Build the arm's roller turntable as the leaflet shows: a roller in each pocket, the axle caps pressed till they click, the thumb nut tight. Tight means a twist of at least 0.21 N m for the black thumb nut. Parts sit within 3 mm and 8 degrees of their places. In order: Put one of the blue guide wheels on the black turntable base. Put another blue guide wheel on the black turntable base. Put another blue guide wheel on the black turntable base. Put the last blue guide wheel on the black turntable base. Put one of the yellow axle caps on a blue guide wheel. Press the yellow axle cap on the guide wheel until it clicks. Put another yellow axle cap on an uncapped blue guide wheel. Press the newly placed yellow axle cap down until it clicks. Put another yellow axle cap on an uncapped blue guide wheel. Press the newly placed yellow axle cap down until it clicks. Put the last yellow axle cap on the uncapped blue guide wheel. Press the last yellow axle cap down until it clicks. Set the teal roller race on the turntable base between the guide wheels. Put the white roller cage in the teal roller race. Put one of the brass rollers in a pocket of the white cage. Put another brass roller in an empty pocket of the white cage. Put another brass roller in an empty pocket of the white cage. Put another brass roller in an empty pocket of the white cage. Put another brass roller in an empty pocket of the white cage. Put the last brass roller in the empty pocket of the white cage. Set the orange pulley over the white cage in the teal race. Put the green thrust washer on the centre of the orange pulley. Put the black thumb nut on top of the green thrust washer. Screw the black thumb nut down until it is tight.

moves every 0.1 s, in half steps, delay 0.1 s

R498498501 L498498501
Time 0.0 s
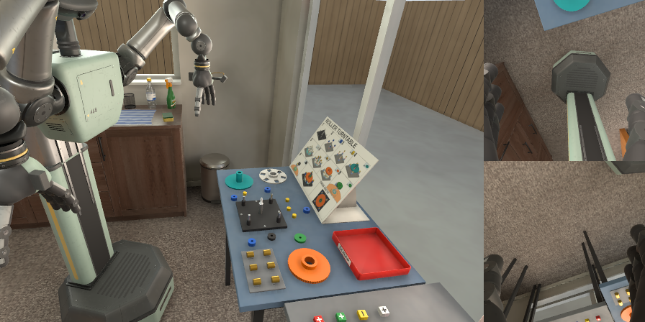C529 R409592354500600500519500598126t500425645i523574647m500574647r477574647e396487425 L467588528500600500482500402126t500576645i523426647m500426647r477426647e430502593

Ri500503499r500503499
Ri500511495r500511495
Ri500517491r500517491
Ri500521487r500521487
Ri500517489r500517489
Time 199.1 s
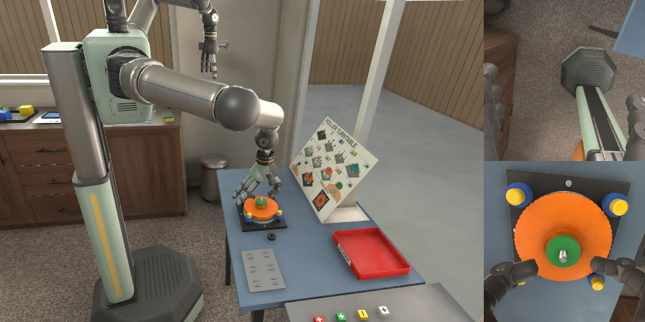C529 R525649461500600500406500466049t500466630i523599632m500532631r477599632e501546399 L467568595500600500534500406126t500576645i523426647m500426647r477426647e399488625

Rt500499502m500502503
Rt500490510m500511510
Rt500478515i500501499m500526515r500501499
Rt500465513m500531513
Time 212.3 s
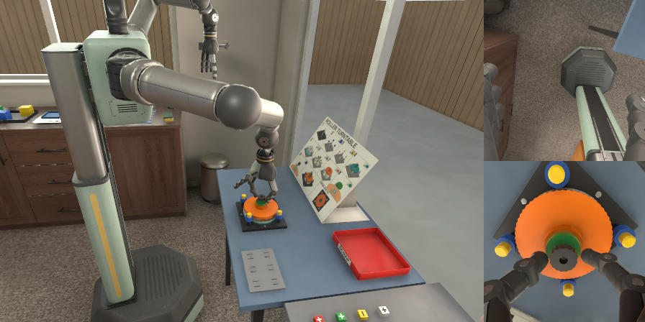C529 R526648462500600500409500541034t500474645i523602630m500525647r477602629e501545400 L467568595500600500534500406126t500576645i523426647m500426647r477426647e399489624

R499498498500392500500e507486510
R499498498500392500500
R500498500500392500500
R497500499500392500500
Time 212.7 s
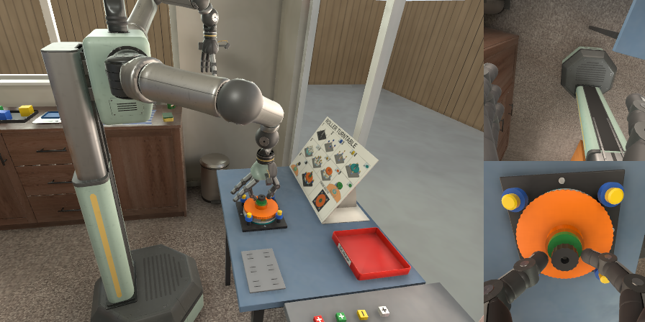C529 R526648462500600500408500461034t500474645i523602629m500525647r477602629e502543401 L467568595500600500534500406126t500576645i523426647m500426647r477426647e399488625

R498498501500392500500e505488506
R498498501500392500500
R497498499500394500500
R497498499500392500500e505484511
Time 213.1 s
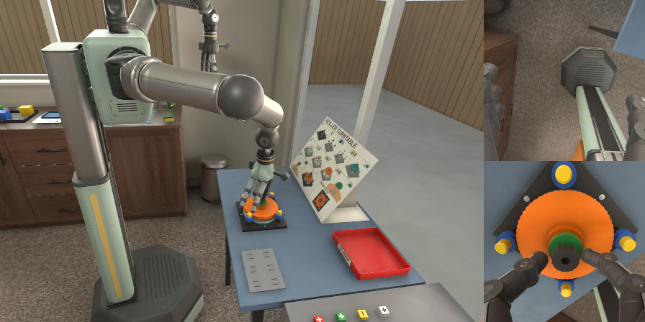C529 R526648462500600500465500406034t500474645i523602629m500525647r477602629e502540402 L467568595500600500534500406126t500576645i523426647m500426647r477426647e399488625

R497498499500392500500
R500498500500392500500
R499500498500394500500e502504504
R500498500500392500500
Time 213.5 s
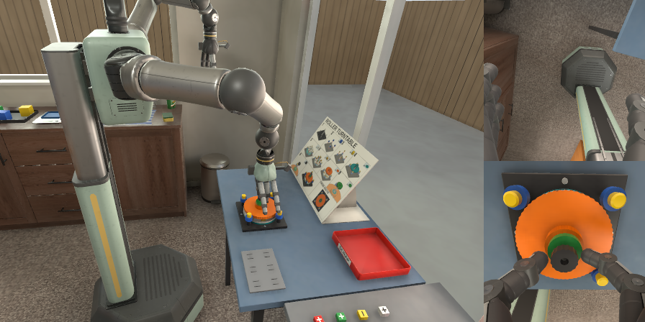C529 R526648462500600500545500411034t500474645i523602629m500525647r477602629e503538403 L467568595500600500534500406126t500576645i523426647m500426647r477426647e399488625

R497498499500400500500
R497498499500438500500
R498498501500480500500
R497498499500496500500
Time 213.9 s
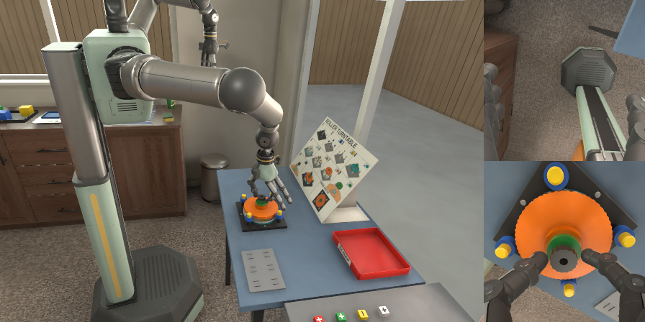C529 R526648462500600500581500442034t500474645i523602629m500525647r477602629e503537403 L467568595500600500534500406126t500576645i523426647m500426647r477426647e399488625

hold
hold
R498496501500502500500t500502500m500497500
R498494501t500505500m500494500
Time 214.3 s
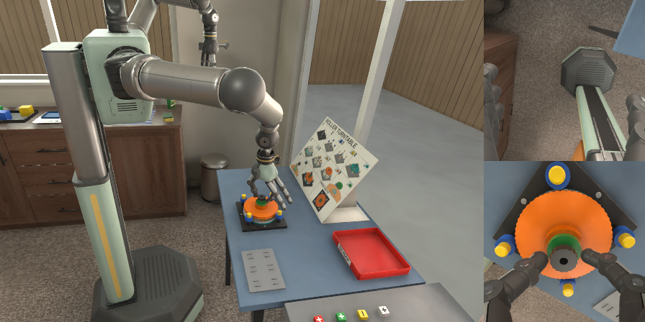C529 R526648462500600500581500442033t500474645i523602629m500525647r477602629e503537403 L467568595500600500534500406126t500576645i523426647m500426647r477426647e399488625

R498496501500502500500
R497498499500504500500t500505500m500494500
R497498499500510500500t500505500m500495500
R499498498500522500500t500503499m500494498r500499501
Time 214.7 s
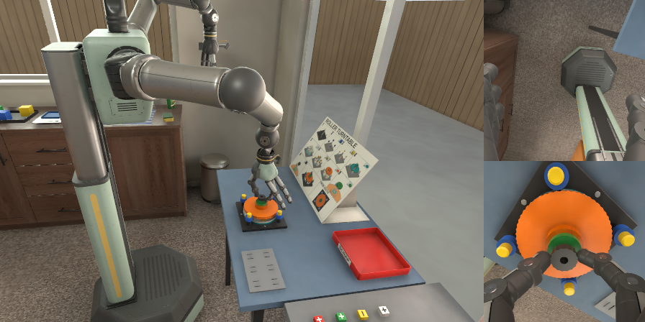C529 R526648462500600500579500439025t500478645i523602629m500520648r477602629e503537403 L467568595500600500534500406126t500576645i523426647m500426647r477426647e399488625

R499500498500554500500t500506498i500496503m500489496r500495504
R497500499499588498500t500509496i500494505m500484493r500494505
R497498499499602498500i500494505m500485494r500494505
R498498501500604500500t500511496i500494505m500484494r500494505
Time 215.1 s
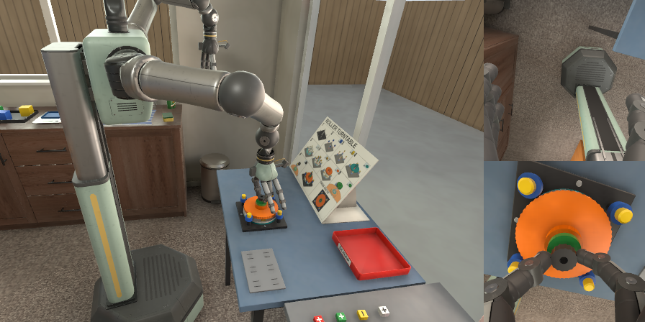C529 R526648462500600500533500405022t500478645i523597633m500519647r477597633e502540402 L467568595500600500534500406126t500576645i523426647m500426647r477426647e399488625

R498498501500604500500t500510497i500493505r500494505e500508500
R498498501499606498500i500493504r500493505
R498498501499608498500i500493504r500493504
R498498501502606499500i500493504r500494504
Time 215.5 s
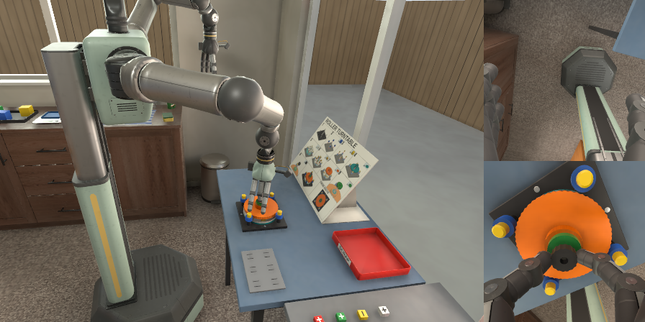C529 R526648462500600499455499411022t500479645i523589639m500519647r477589639e502543401 L467568595500600500534500406126t500576645i523426647m500426647r477426647e399488625

R498498501502606499500i500494503r500493504e499510498
R498498501500606500500i500494503r500493504
R498498501499604498500i500495503r500496502
R498498501499604498500r500497501
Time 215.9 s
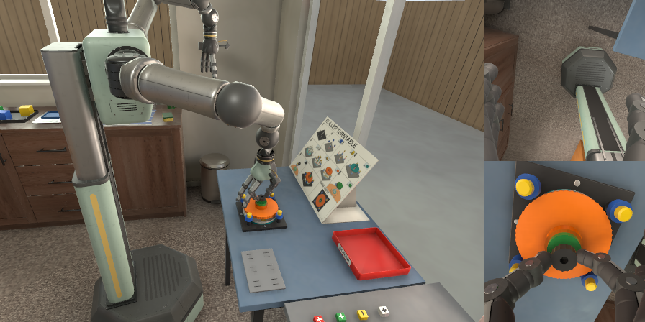C529 R526648462500600500405500470022t500479645i523582642m500519647r477582643e501545400 L467568595500600500534500406126t500576645i523426647m500426647r477426647e399488625

R499498503500606500500i500497502r500497501e501508502
R498498501500606500500i500496502r500497501
R498498501500606500500r500497501
R500498500499606498500e500504500
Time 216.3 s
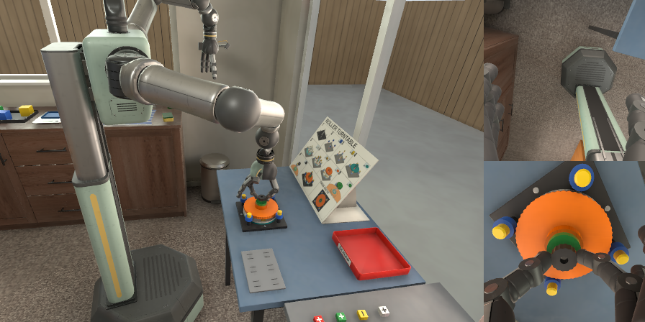C529 R525648462499600500412499548022t500479645i523579645m500519647r477579644e501547399 L467568595500600500534500406126t500576645i523426647m500426647r477426647e399488625

R500498500499606498500
R501498502499606498500
R500498500502604499500
R500498500502606499500
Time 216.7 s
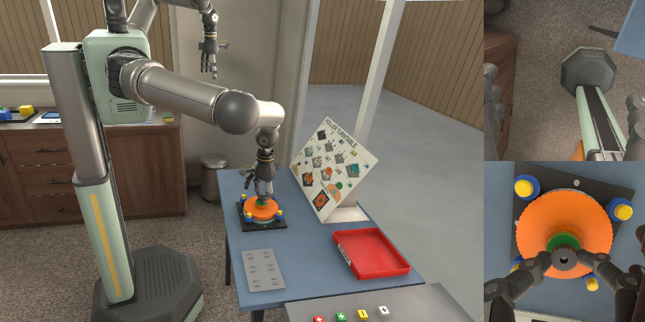C529 R526648462500600500473500596022t500479645i523578645m500519647r477578645e500549399 L467568595500600500534500406126t500576645i523426647m500426647r477426647e399488625

R500498500499606498500e502506504
R500498500499606498500
R500498500500606500500
R499498498500606500500e501502502
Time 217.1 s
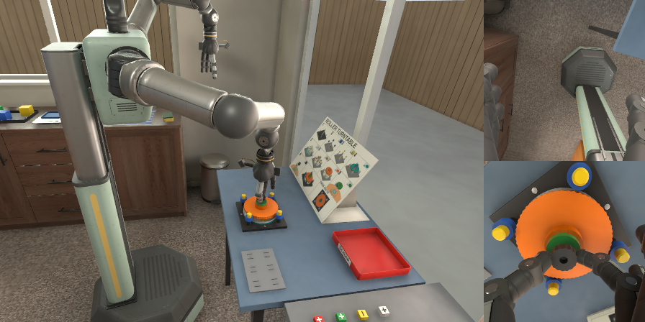C529 R526648462500600500550500586022t500479645i523578645m500518647r477578645e500551399 L467568595500600500534500406126t500576645i523426647m500426647r477426647e399488625

R499498498499606498500e504488505
R499498498499604498500
R499498498500604500500
R499498498500600500500e501504502
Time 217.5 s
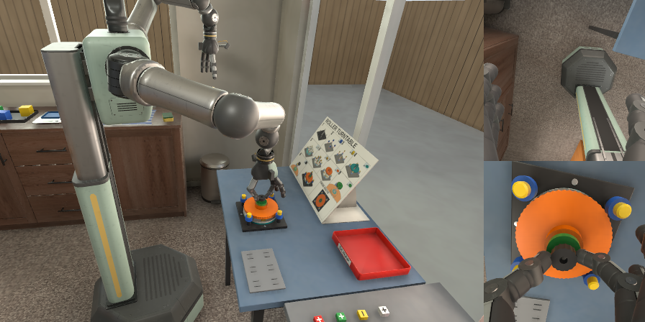C529 R526648462500600500597500524022t500479645i523578645m500518647r477578645e500551399 L467568595500600500534500406126t500576645i523426647m500426647r477426647e399488625

R499498498500560500500
R499498498500520500500
hold
hold
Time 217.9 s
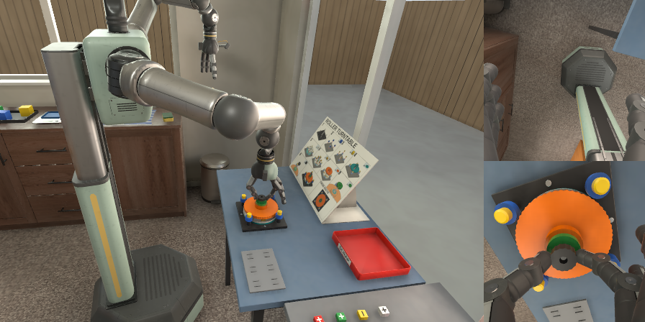C529 R526648462500600500600500497023t500478645i523578645m500518647r477578645e500551399 L467568595500600500534500406126t500576645i523426647m500426647r477426647e399488625

Rt500508497m500489496
Rt500503499m500496499
Rt500499500m500501500
R497498499499492498500
R497498499500454500500t500499500m500501500
R497500499500414500500m500501500
R497500499500398500500t500497500m500503500
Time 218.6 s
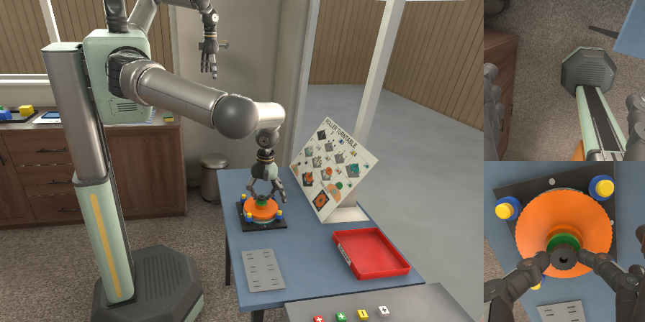C529 R526648462500600500598500520026t500476645i523578645m500520647r477578645e500550399 L467568595500600500534500406126t500576645i523426647m500426647r477426647e399488625

R497498499500394500500t500495500i500508496m500505500r500508496e504488505
R498498501500394500500t500496500i500516491r500514493
R498498501501392502500t500499500i500517490r500514492
R497498499501394502500i500516490r500513491
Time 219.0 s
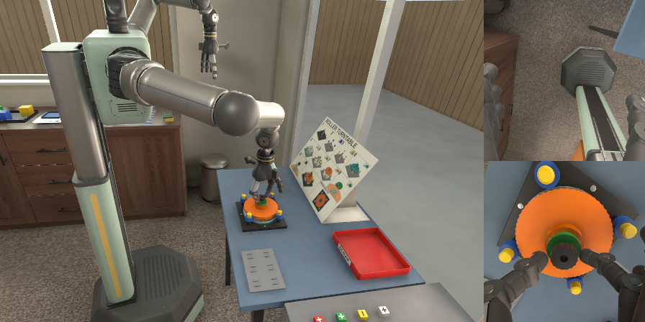C529 R526648462500600500553500585035t500473645i523588640m500525647r477587640e500549399 L467568595500600500534500406126t500576645i523426647m500426647r477426647e399488625

R497498499500394500500i500510493r500512491e506486508
R498498501500394500500i500507494
R498498501500394500500
R497500499500394500500r500503498
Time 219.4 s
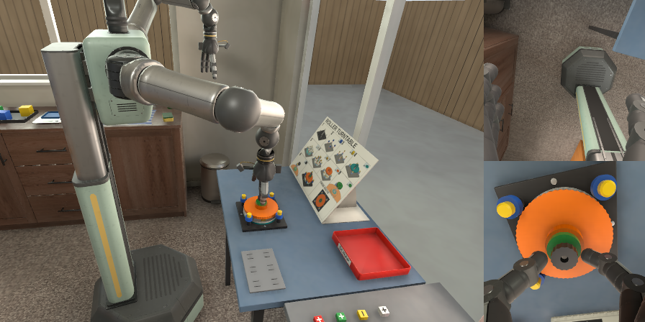C529 R526648462500600500475500597035t500473645i523600631m500525647r477600631e501546400 L467568595500600500534500406126t500576645i523426647m500426647r477426647e399488625

R499498498500394500500i500504496
R500498500500396500500i500504496r500501499e507484510
R498498501500392500500i500504496
R498498501500392500500
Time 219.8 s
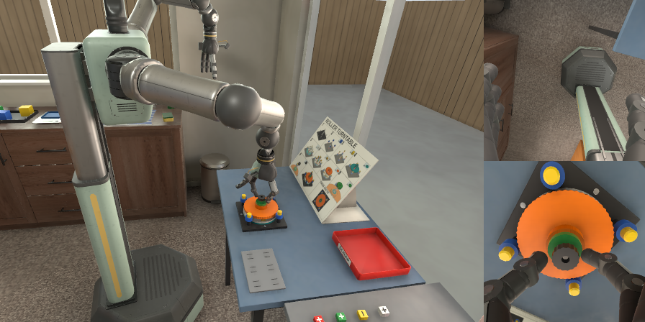C529 R526648462500600500413500549035t500473645i523598633m500525647r477602630e502544401 L467568595500600500534500406126t500576645i523426647m500426647r477426647e399488625

R497498499500394500500
R497498499500396500500
R498498501500394500500i500506494e506488508
R498498501500394500500
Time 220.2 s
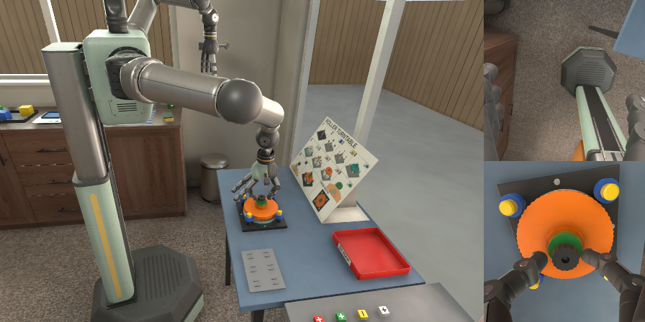C529 R526648462500600500405500470035t500473645i523598633m500525647r477602629e502542401 L467568595500600500534500406126t500576645i523426647m500426647r477426647e399488625

R498498501500394500500
R497500499500394500500i500504496e505486511
R499498498500394500500
R499498498500394500500
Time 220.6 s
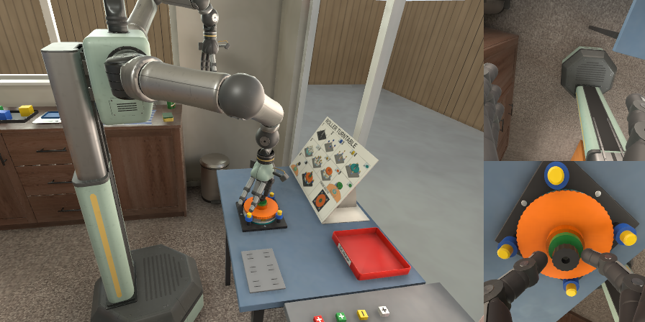C529 R526648462500600500456500410035t500473645i523599632m500525647r477602629e503539403 L467568595500600500534500406126t500576645i523426647m500426647r477426647e399488625

R498498501500394500500
R497498499500394500500e501504502
R498498501500394500500i500504496
R497498499500394500500
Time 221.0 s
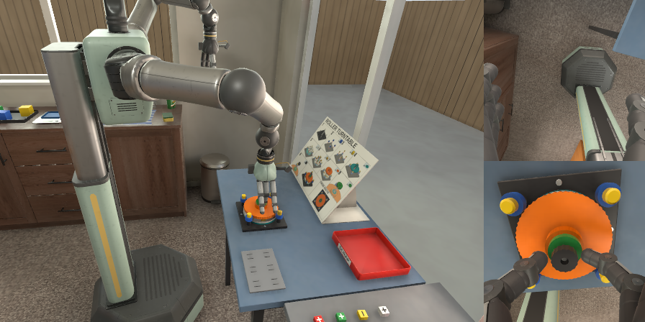C529 R526648462500600500535500406035t500473645i523598633m500525647r477602629e503538403 L467568595500600500534500406126t500576645i523426647m500426647r477426647e399488625

R497498499500400500500
R498498501500440500500
R498498501500478500500i500504496
hold
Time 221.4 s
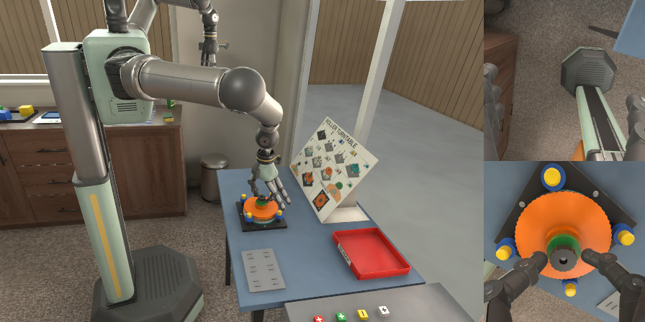C529 R526648462500600500580500441035t500473645i523598633m500525647r477602629e503537403 L467568595500600500534500406126t500576645i523426647m500426647r477426647e399488625

hold
R497500499500502500500t500502500m500497500
Rt500506500m500494500
R497498499500502500500
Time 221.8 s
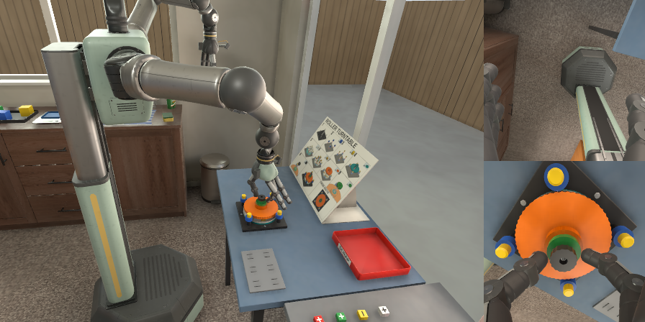C529 R526648462500600500581500441033t500474645i523598633m500524647r477602629e503537403 L467568595500600500534500406126t500576645i523426647m500426647r477426647e399488625

R497498499500504500500t500506500m500494500
R497498499500510500500t500501499m500498499
R499498498500522500500t500504498i500503497m500493497r500498502
R499498498500556500500t500507497i500501500m500488495r500494505
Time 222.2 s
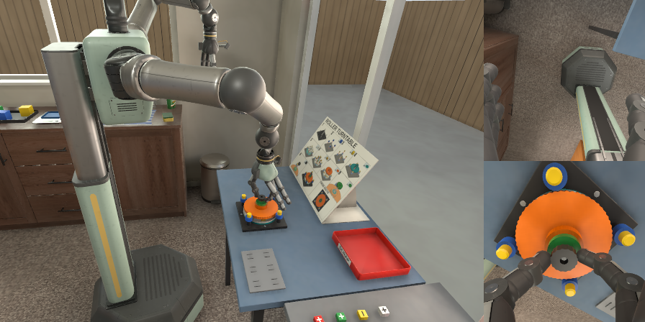C529 R526648462500600500577500436025t500477645i523598633m500520647r477602629e503538403 L467568595500600500534500406126t500576645i523426647m500426647r477426647e399488625

R498498501500588500500t500509497i500497503m500487495e501508502
R498498501500602500500t500509497i500495504r500494505
R497496499499606498500t500510497i500494505m500487495r500494505
R497498499499604498500t500509497i500494504r500493505e500508500
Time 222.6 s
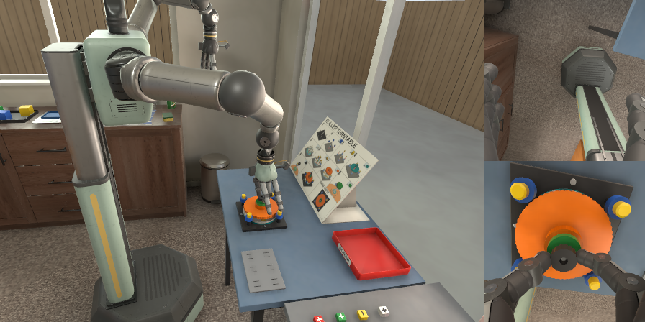C529 R526648462499600500522500403023t500478645i523595636m500519646r477596634e502540402 L467568595500600500534500406126t500576645i523426647m500426647r477426647e399489624

R497498499500606500500r500493505
R497498499502606499500i500497502r500494504
R497498499499606498500i500495503r500494504
R497498499499606498500
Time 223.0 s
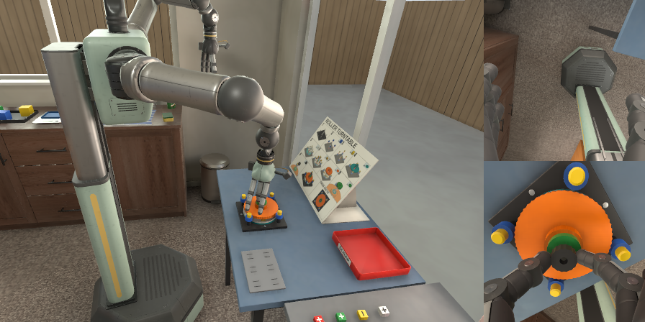C529 R526648462500600500446500416023t500478645i523589640m500519646r477589640e502543401 L467568595500600500534500406126t500576645i523426647m500426647r477426647e399488625

R497498499500606500500e500508500
R497498499500606500500i500497501m500487496
R497498499500606500500
R497498499499604498500i500497501
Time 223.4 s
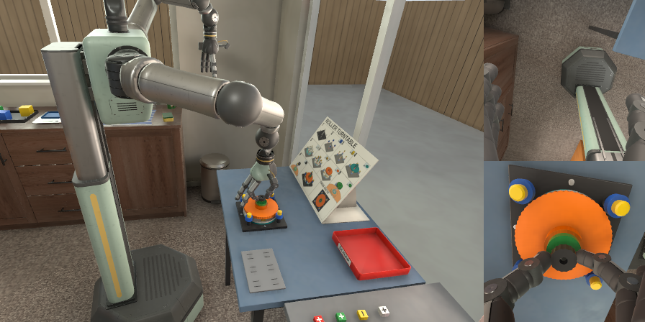C529 R525648462500600500402500481023t500478644i523584643m500519646r477585642e501545400 L467568595500600500534500406126t500576645i523426647m500426647r477426647e399488625

R497498499499604498500i500496502e501508502
R498498501500604500500i500495502
R498498501500606500500
R497498499500604500500e500504500
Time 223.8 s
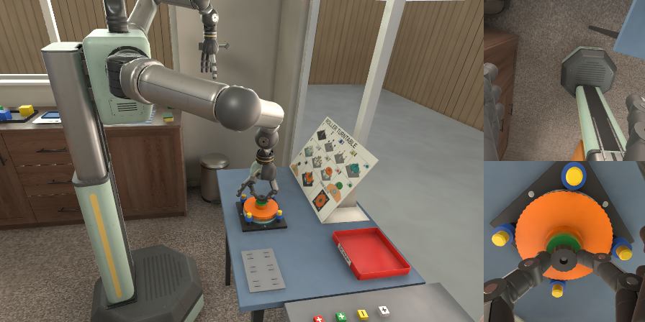C529 R525648462500600500418500557023t500478644i523579644m500519646r477585642e501547400 L467568595500600500534500406126t500576645i523426647m500426647r477426647e399488625

R497498499499604498500
R498498501499606498500
R498498501500606500500
R498498501502604499500
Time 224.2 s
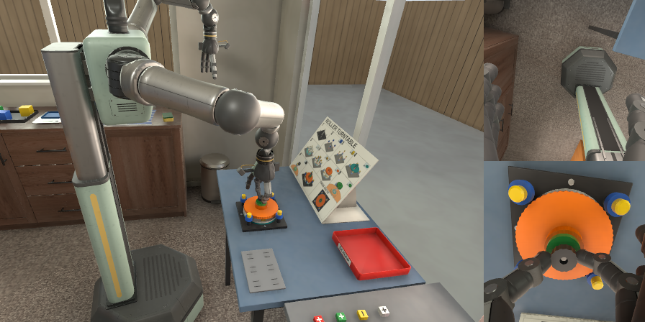C529 R525648462500600500483500599023t500478644i523578645m500519646r477585642e500549399 L467568595500600500534500406126t500576645i523426647m500426647r477426647e399488625

R498498501499606498500e501504502
R498498501499604498500
R498498501500606500500
R499498498500606500500
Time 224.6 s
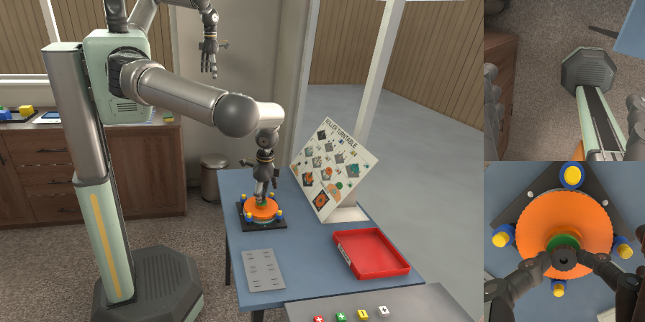C529 R526648462500600500559500581023t500478644i523578645m500519646r477585642e500551399 L467568595500600500534500406126t500576645i523426647m500426647r477426647e399488625

R499498498500604500500
R499498498499606498500e501504502
R499498498499598498500
R498498501500560500500
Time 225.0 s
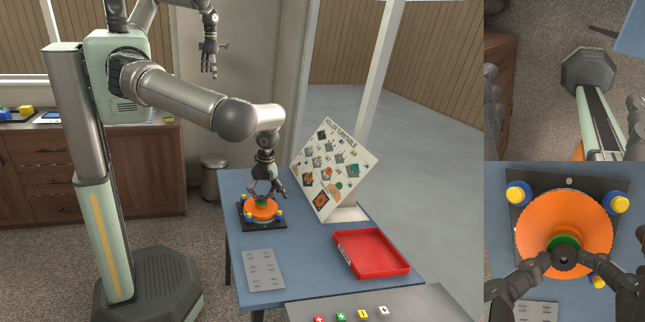C529 R526648462500600500599500515023t500478644i523578645m500519646r477585642e500553399 L467568595500600500534500406126t500576645i523426647m500426647r477426647e399488625

R497498499500522500500
Rt500508498m500489497
Rt500505499m500493498
Rt500503499i500501500m500496499r500501499
Rt500501500m500498500r500501500
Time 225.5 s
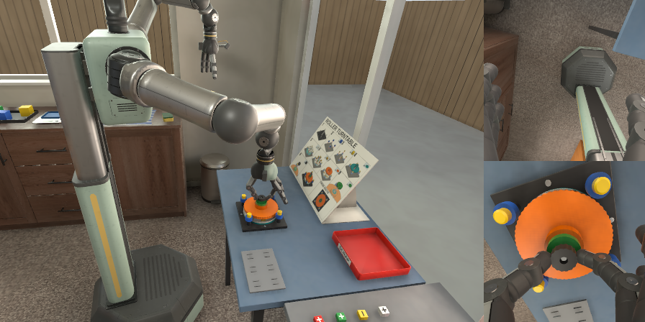C529 R526648462500600500600500497024t500478645i523578645m500519647r477585642e500553399 L467568595500600500534500406126t500576645i523426647m500426647r477426647e399488625

Rt500500499i500499500m500499500r500501500
Ri500499500m500500499r500499500
R498498501500492500500t500499499m500500499
R498498501500454500500t500499500m500501500r500501499
R499498498500416500500t500497500m500503500
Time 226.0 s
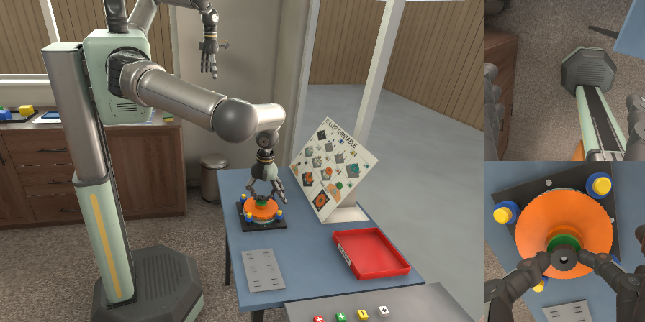C529 R526648462500600500600500504026t500477644i523577645m500521646r477581645e500553399 L467568595500600500534500406126t500576645i523426647m500426647r477426647e399488625

R497498499500398500500t500496500m500504500r500504497e504488503
R497498499501392502500t500497500m500502500r500504497
R500498500501394502500t500499500i500511495m500502500r500507496
R498500501500394500500i500517491r500513491
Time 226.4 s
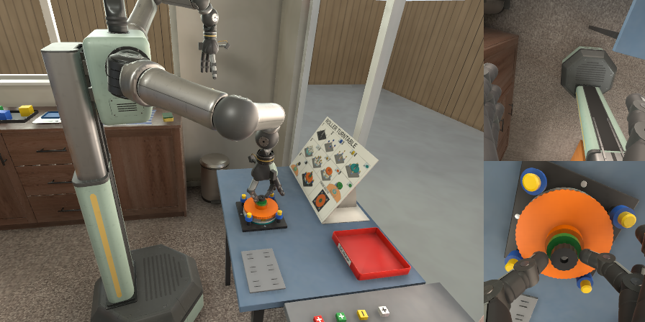C529 R526648462500600500569500573033t500473644i523578645m500524646r477581645e500551399 L467568595500600500534500406126t500576645i523426647m500426647r477426647e399488625

R498498501500394500500i500514492r500518487e505488506
R497498499500392500500i500513491m500501500r500515489
R498498501500392500500i500510492r500512490
R497498499500396500500i500508493
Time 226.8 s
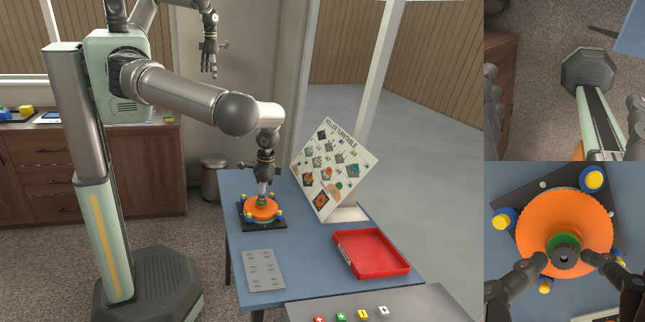C529 R526648462500600500495500600033t500473644i523596635m500525647r477595636e501549399 L467568595500600500534500406126t500576645i523426647m500426647r477426647e399488625

R499498498500394500500i500505496r500506494e504488505
R499498498500392500500r500505495
R498498501500394500500
R497498499500394500500
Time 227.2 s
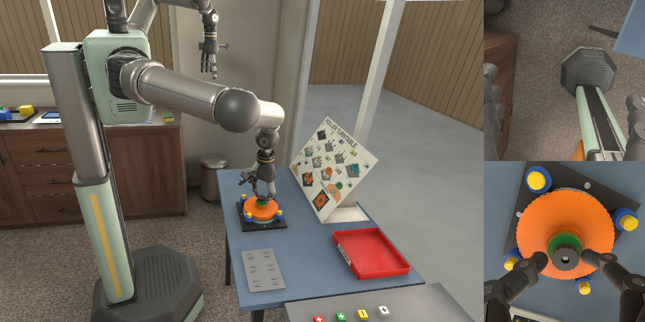C529 R526648462500600500424500565034t500473644i523603629m500525647r477598633e501547400 L467568595500600500534500406126t500576645i523426647m500426647r477426647e399488625

R497498499500392500500e507486510
R498498501500392500500
R498498501500394500500
R497500499500394500500
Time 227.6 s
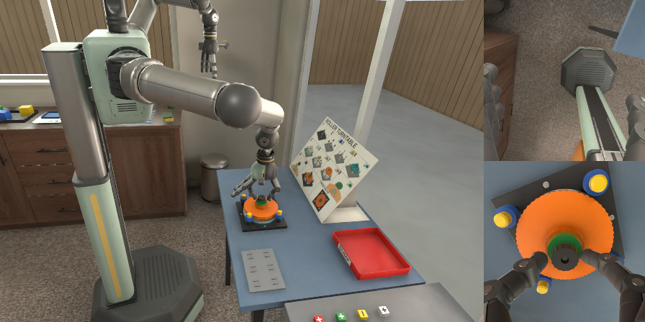C529 R526648462500600500401500489034t500473644i523603629m500525647r477598633e501544400 L467568595500600500534500406126t500576645i523426647m500426647r477426647e399488625

R498498501500394500500
R500498500500396500500e507486510
R499498498500394500500
R497498499500394500500
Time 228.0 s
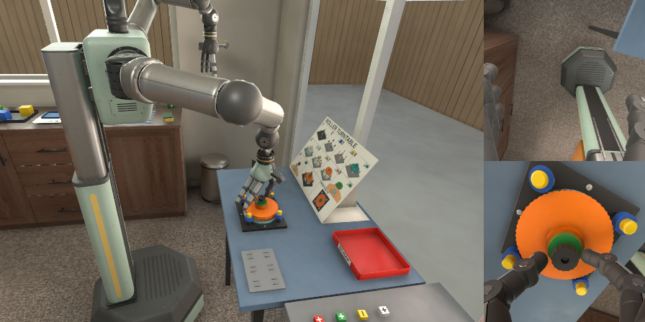C529 R526648462500600500438500421034t500473644i523603629m500525647r477598633e502542401 L467568595500600500534500406126t500576645i523426647m500426647r477426647e399488625

R496498500500394500500
R497498499500394500500e505484511
R500498500500392500500
R498498501500394500500
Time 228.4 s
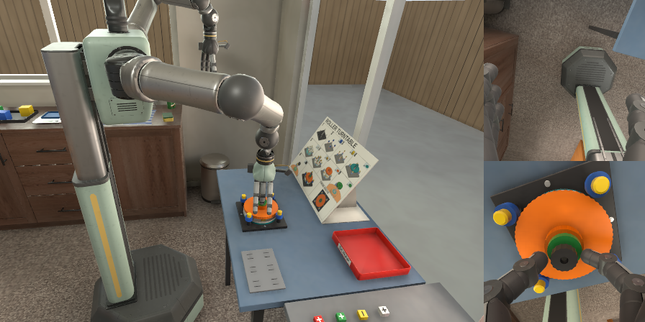C529 R526648462500600500515500401034t500473644i523603629m500525647r477598633e503539402 L467568595500600500534500406126t500576645i523426647m500426647r477426647e399488625

R497498499500394500500
R497498499500400500500
R498498501500438500500
hold
